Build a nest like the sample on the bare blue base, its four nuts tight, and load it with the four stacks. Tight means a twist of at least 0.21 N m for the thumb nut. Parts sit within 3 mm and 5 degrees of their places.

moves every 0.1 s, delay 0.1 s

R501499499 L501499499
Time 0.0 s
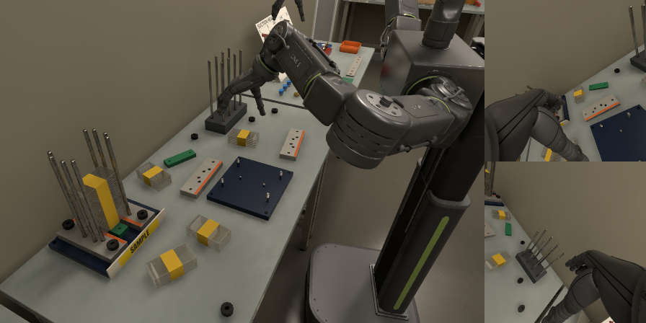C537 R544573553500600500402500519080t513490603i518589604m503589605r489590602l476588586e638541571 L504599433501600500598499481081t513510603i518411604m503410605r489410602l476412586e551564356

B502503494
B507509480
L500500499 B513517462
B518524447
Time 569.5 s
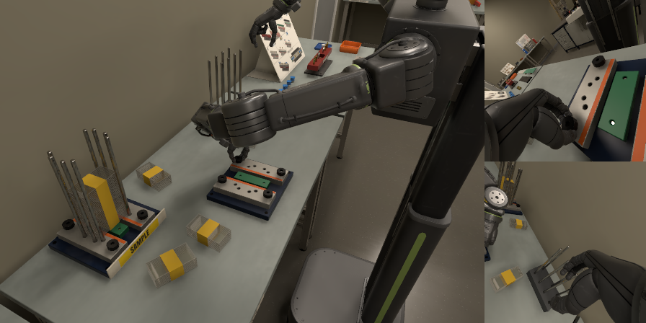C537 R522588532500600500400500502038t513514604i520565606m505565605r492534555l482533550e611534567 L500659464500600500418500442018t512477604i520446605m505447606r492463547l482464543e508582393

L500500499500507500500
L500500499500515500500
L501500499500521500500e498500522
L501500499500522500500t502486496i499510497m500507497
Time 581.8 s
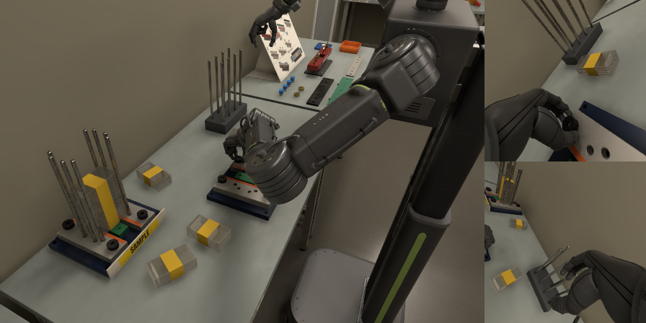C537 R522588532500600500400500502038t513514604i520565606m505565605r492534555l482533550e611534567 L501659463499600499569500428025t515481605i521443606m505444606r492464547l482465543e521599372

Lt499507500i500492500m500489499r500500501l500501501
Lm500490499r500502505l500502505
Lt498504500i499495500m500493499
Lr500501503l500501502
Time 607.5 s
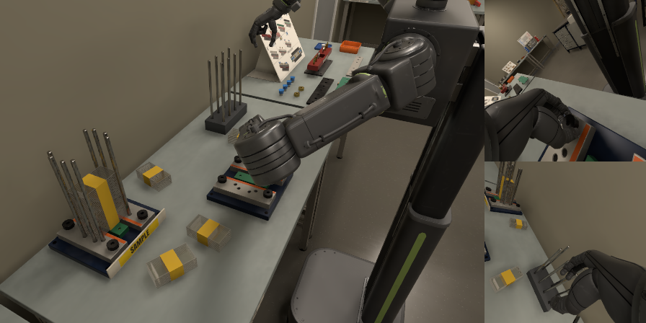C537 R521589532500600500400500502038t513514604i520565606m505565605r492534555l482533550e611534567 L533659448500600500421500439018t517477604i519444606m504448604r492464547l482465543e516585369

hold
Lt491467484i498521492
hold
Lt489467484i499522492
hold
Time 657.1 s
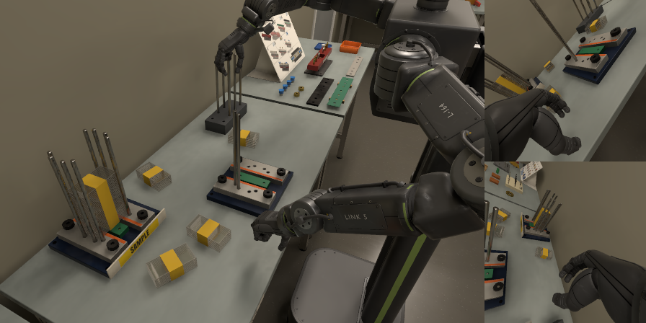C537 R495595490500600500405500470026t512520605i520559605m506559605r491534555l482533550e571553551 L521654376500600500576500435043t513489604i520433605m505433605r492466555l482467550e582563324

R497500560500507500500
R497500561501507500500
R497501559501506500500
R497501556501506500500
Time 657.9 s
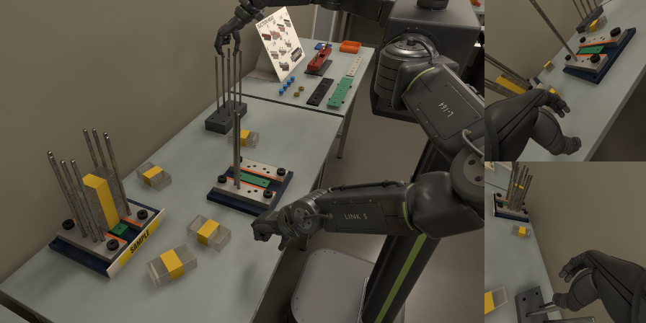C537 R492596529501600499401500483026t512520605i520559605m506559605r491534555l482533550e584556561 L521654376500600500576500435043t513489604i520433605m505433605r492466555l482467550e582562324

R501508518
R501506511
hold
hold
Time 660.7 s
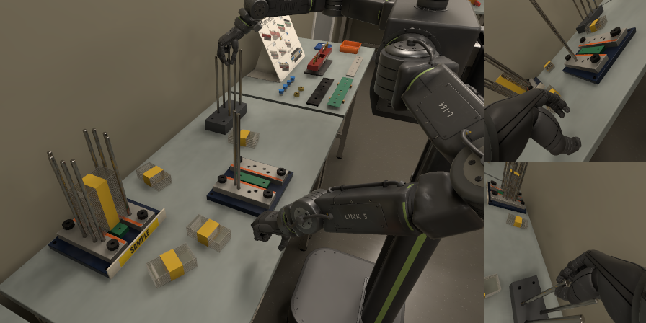C537 R491606538500600500401500484004t513530605i520547606m506548606r491534555l482533550e586561563 L521654376500600500576500435043t513489604i520433605m505433605r492466555l482467550e582563324

Rt500505499i499496499m499498499
Rt501510497i498495498m499498498r500500499l500500498
Rt501513496i498494498m499498498r500500497
Rt501509497i499495498l501500498
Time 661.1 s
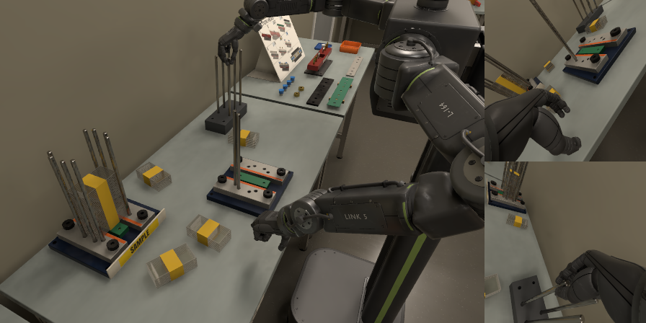C537 R491606538500600500401500484002t512531605i520545606m505546606r491534555l482533550e586561563 L521654376500600500576500435043t513489604i520433605m505433605r492466555l482467550e582563324

Rm500496498l501500498
Ri499495498m500495498r500500498
Rr500500498l500500498
Rt502508497r500500498l500500498
Rt502509497r500500498
Rt502508497r500501498l500501498
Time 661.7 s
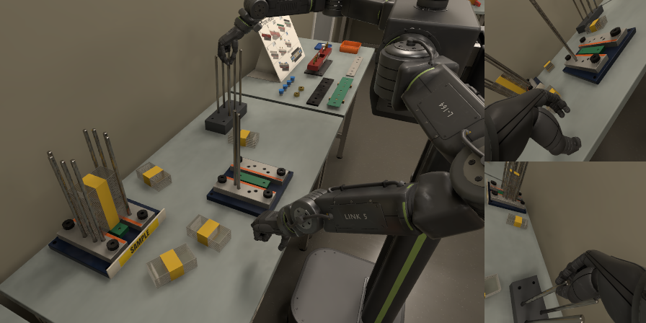C537 R491606538500600500401500484000t512532605i521544606m505546605r491534551l483533546e586561563 L521654376500600500576500435043t513489604i520433605m505433605r492466555l482467550e582563324

R502497500
R502495499
R502491499
R501489499m500496498r500501499l500501500
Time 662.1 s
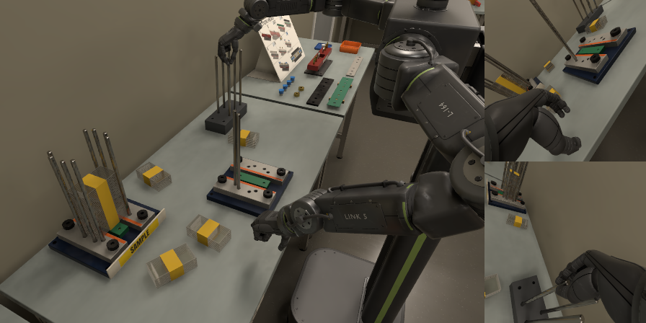C537 R492606538500600500401500484000t513532604i521544606m505546605r492535549l482534544e586561563 L521654376500600500576500435043t513489604i520433605m505433605r492466555l482467550e582563324

R501487500
R501488500
R502491500
R502494500
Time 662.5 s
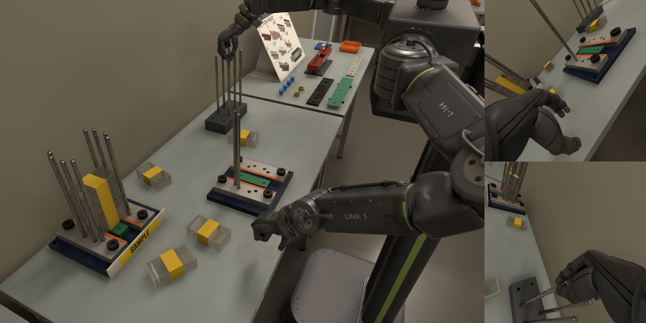C537 R491602538500600500401500484000t513532604i521544606m505546605r492535548l482534544e586560563 L521654376500600500576500435043t513489604i520433605m505433605r492466555l482467550e582563324

hold
hold
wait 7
R501498500t500507498
R501497500
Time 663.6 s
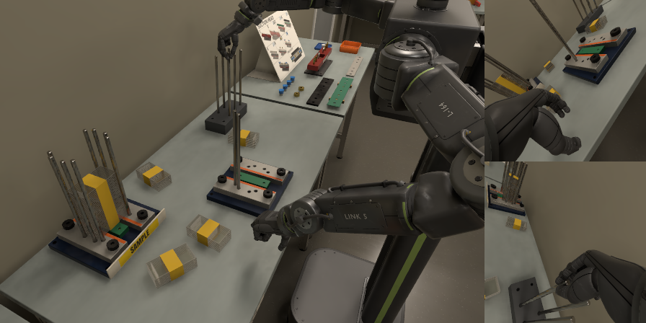C537 R492601538500600500401500484000t513532604i521544606m505546605r492535548l482535544e586559563 L521654376500600500576500435043t513489604i520433605m505433605r492466555l482467550e582563324

R501494501
R501492501
R501489501i498496499
R501488500
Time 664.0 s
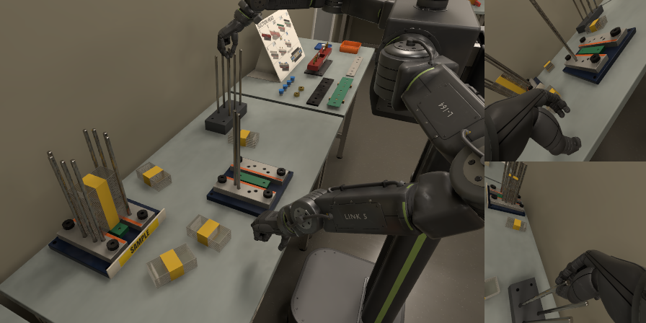C537 R491600538501600500401500484000t512532604i521544606m505546605r492535548l482535544e586559563 L521654376500600500576500435043t513489604i520433605m505433605r492466555l482467550e582563324

R502486500
R502486500e499491499
R502486500
R502487500
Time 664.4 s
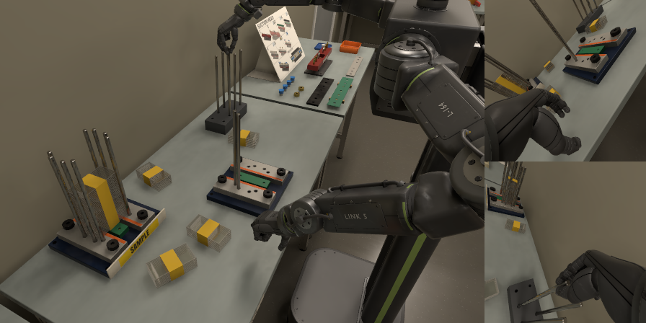C537 R491596538500600500401500484001t512532605i520544606m505546605r492535548l482535544e586557562 L521654376500600500576500435043t513489604i520433605m505433605r492466555l482467550e582563324

R502488498
R502489496
R503491491500499500500
R505493485
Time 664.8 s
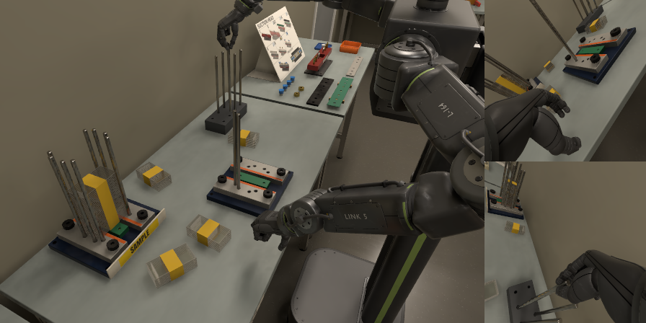C537 R491592537500600500401500484001t512532605i520544606m505546605r492535548l482535544e586555562 L521654376500600500576500435043t513489604i520433605m505433605r492466555l482467550e582563324

R507496479500498500500
R508498474500497500500
R509499468500496500500
R509499462500495500500
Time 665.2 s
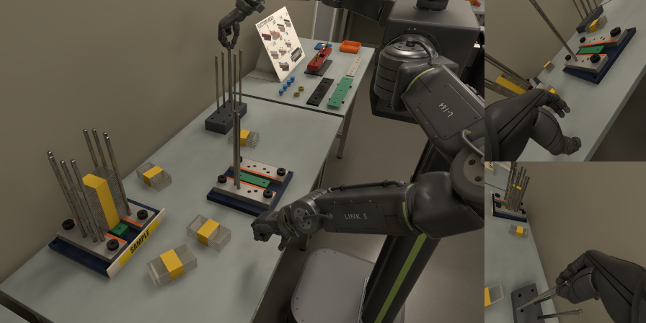C537 R493591531500600500402500482001t512532605i520544606m505546605r492535548l482535544e586554562 L521654376500600500576500435043t513489604i520433605m505433605r492466555l482467550e582563324

R510499457500495500500
R511499454500494500500e490495493
R512499453499494500500e489494492
R512499453499494500500
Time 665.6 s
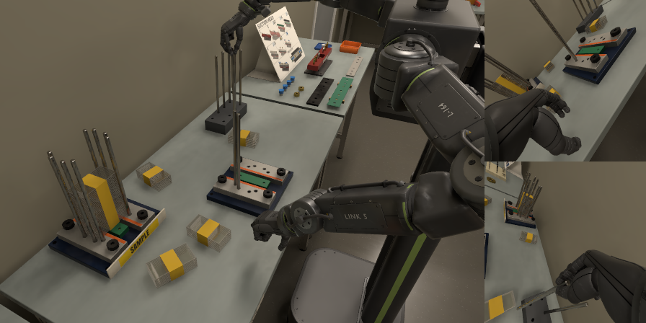C537 R496591517500600500403500476001t512532605i520544606m505546605r492535548l482535544e583553560 L521654376500600500576500435043t513489604i520433605m505433605r492466555l482467550e582563324

R511498452499494500500
R511498452500494500500
R511499452500495500500
R513501452500495500500
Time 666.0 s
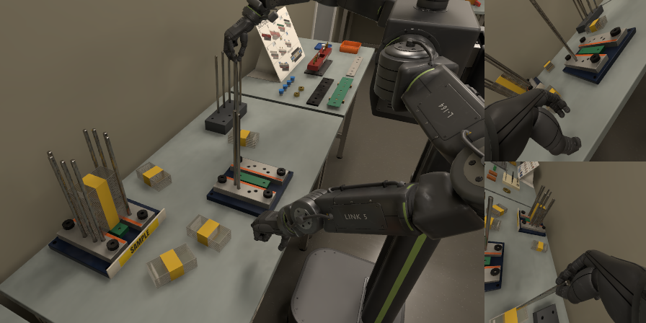C537 R499590500500600500405500469001t512532605i520544606m505546605r492535548l482535544e579551557 L521654376500600500576500435043t513489604i520433605m505433605r492466555l482467550e582563324

R513501452499494500500
R513501453499494500500e482495482
R512500454499494500500
R512500453500494500500
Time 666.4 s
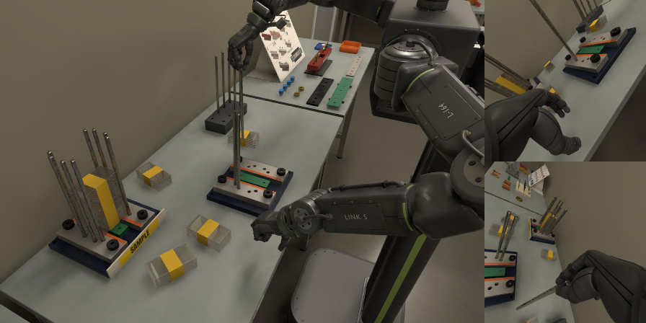C537 R503591483500600500407500463001t512532605i520544606m505546605r492535548l482535544e572551551 L521654376500600500576500435043t513489604i520433605m505433605r492466555l482467550e582563324

R511499453500495500500
R511499452500495500500
R510498453500495500500
R511498452499494500500
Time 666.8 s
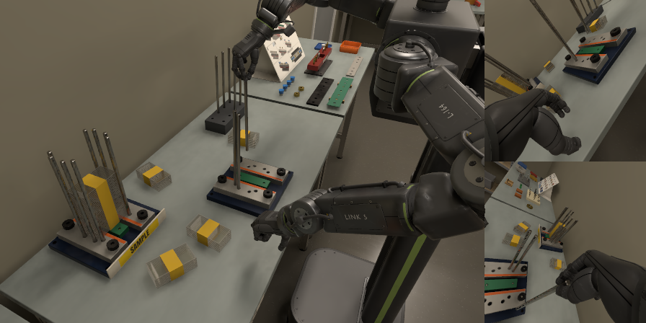C537 R507591467501600500410501457001t512532605i520544606m505546605r492535548l482535544e565549543 L521654376500600500576500435043t513489604i520433605m505433605r492466555l482467550e582563324

R510498452499494500500e481495469
R510498452499494501500
R509499454500494501500
R508501456500495501500
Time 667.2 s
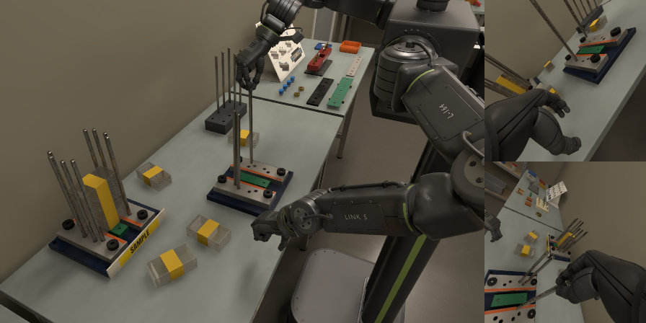C537 R510591450501600500413501451001t512532605i520544606m505546605r492535548l482535544e559547532 L521654376500600500576500435043t513489604i520433605m505433605r492466555l482467550e582563324

R506505461500496500500
R505507466499496500500
R504509473499497500500
R504509479499497501500
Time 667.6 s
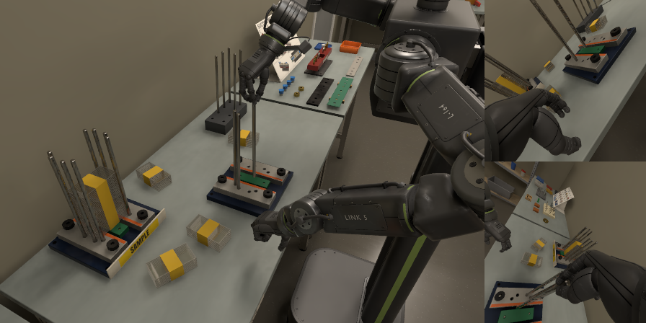C537 R511593436501600500416501446001t512532605i520544606m505546605r492535548l482535544e554548521 L521654376500600500576500435043t513489604i520433605m505433605r492466555l482467550e582563324

R504508485
R503505490
R502503495
R502501499500500500500
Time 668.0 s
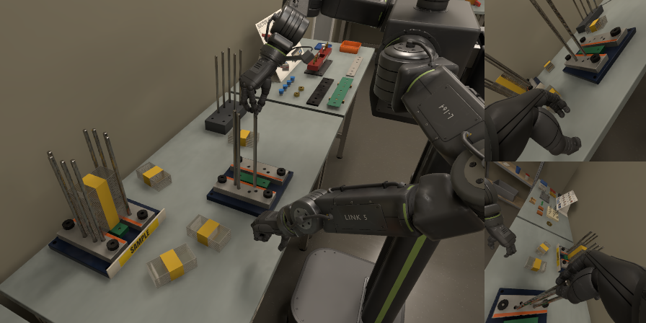C537 R512596429500600500417500444001t512532604i520544606m505546605r492535548l482535544e552550516 L521654376500600500576500435043t513489604i520433605m505433605r492466555l482467550e582563324

hold
R502499501
hold
hold
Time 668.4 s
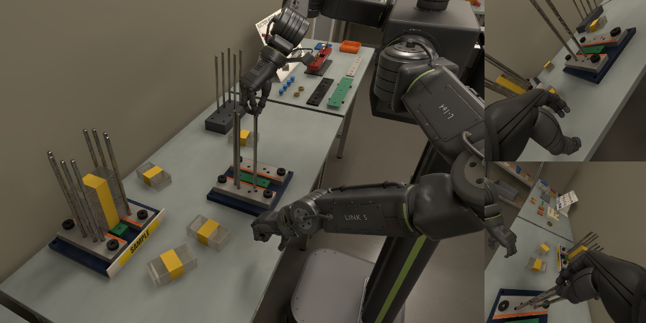C537 R512596429500600500417500444001t512532604i520544606m505546605r492535548l482535544e552550516 L521654376500600500576500435043t513489604i520433605m505433605r492466555l482467550e582563324

hold
hold
hold
hold
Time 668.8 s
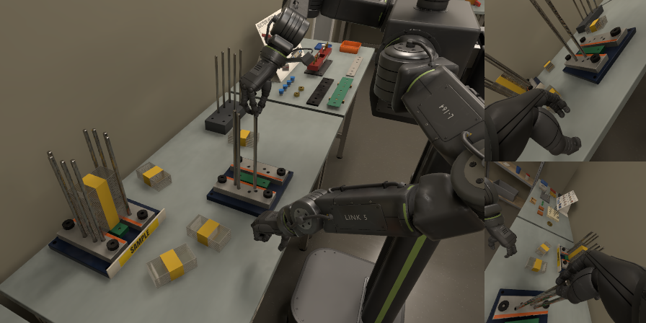C537 R512596429500600500417500444001t512532605i520544606m505546605r492535548l482535544e552550516 L521654376500600500576500435043t513489604i520433605m505433605r492466555l482467550e582563324

hold
hold
R502501500
R503502500
